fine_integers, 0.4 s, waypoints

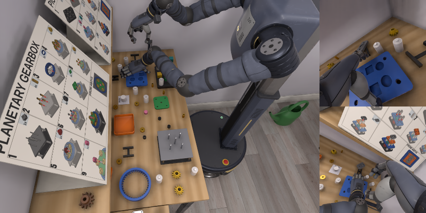R 550 -39 1101, 0 0 -100, 100 0 0, 40, tips 15 19 124, 24 74 126, 6 74 125, -10 40 66, -21 39 59. L 600 -82 822, 6 -12 -99, -98 -22 -3, 96, tips 15 33 110, 21 -126 111, 4 -127 112, -12 -127 108, -30 -122 87. Base. Camera 399 740 1710, 3 -56 -83, -99 -10 3
54995,-3880,110124,22190,22216,-17,4020,1505,1900,12436,2387,7408,12575,607,7431,12509,-999,4046,6625,-2114,3921,5929,59961,-8196,82153,23973,-19275,1900,9600,1515,3267,11005,2097,-12566,11052,388,-12669,11171,-1231,-12691,10801,-2972,-12225,8686,0,0,0

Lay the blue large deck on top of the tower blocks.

55032,-3946,110160,22281,22170,36,4011,1509,1907,12437,2379,7393,12567,601,7358,12500,-1003,4047,6634,-2140,3958,5900,59961,-8196,81953,23982,-19255,1890,9600,1511,3125,11149,2095,-12364,11254,389,-12420,11368,-1232,-12483,11006,-2903,-12028,8881,6,1,5
